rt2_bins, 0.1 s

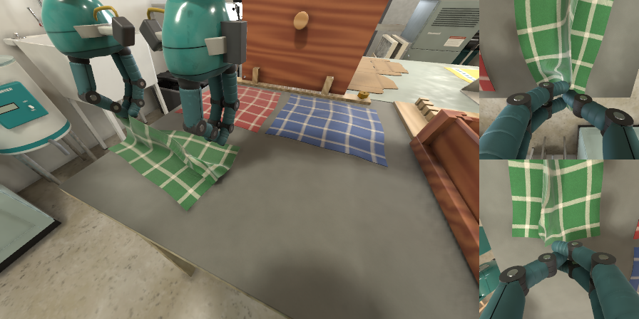R 345 150 84, 0 0 -100, 100 -4 0, 0, tips 0 1 141, 12 -1 144, -12 -1 144. L 351 341 85, 0 0 -100, -100 4 0, 0, tips 0 13 143, 12 3 145, -12 3 144. Base. Head 25 45. Camera 182 34 229, 64 30 -71, 42 -91 0

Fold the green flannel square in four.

0 127 128 127 128 128 127 255 128 128 128 128 128 128 128 128 128 128 128 128 128 128 128 255 128 128 128 128 128 128 128 128 128 128 128 128 128 128
